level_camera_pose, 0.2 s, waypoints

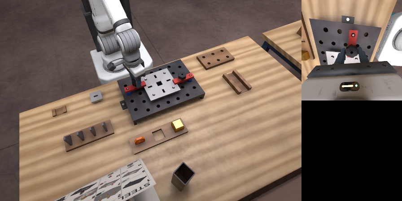R -98 634 527, 0 100 0, -56 0 83, 39. Base. Camera 1522, -4 83 55, 100 5 0
R476658382500600500444500583039 B500500500

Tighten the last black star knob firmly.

R475658382500600500488500599035
